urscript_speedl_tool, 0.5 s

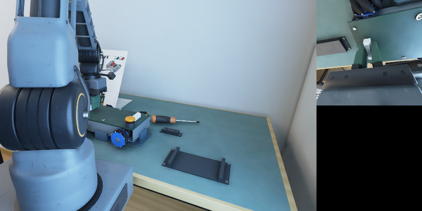R -237 269 701, -1 100 0, 92 1 -38, 13. Base. Camera 362, 1 35 94, 100 -3 0

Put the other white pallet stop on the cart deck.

speedl(in_tool([0.002, 0.000, 0.009, 0.00, 0.00, 0.00]), a=5)
rq_move(254)
set_base([0.000, 0.000, 0.000])
